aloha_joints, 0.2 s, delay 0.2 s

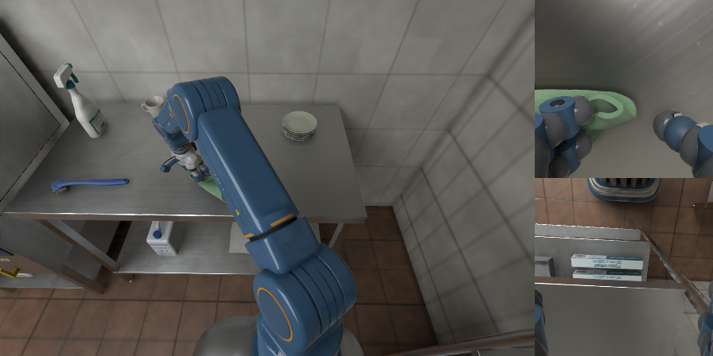R joints -42 35 -15 115 -14 42 -50, 379 11 1101, 0 0 -100, 0 100 0, 115, tips 0 -72 116, 15 70 117, -15 70 117. L joints 128 46 3 72 19 45 -173, -290 639 954, 4 7 -100, -82 57 1, 44, tips 0 33 116, 15 -31 118, -15 -36 117. Torso joints 304. Camera -21 75 1632, -1 62 -79, 100 1 0
[2.239, 0.804, 0.057, 1.260, 0.333, 0.784, -3.021, 0.38, 0.000, 0.033, 0.116, 0.015, -0.031, 0.118, -0.015, -0.036, 0.117, -0.736, 0.603, -0.259, 2.015, -0.239, 0.728, -0.868, 1.00, 0.000, -0.072, 0.116, 0.015, 0.070, 0.117, -0.015, 0.070, 0.117, 0.304]

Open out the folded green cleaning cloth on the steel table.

[2.219, 0.733, 0.014, 1.303, 0.361, 0.818, -2.860, 0.37, 0.000, 0.034, 0.116, 0.015, -0.031, 0.117, -0.015, -0.031, 0.117, -0.736, 0.603, -0.259, 2.014, -0.239, 0.728, -0.868, 1.00, 0.000, -0.072, 0.116, 0.015, 0.070, 0.117, -0.015, 0.070, 0.117, 0.304]
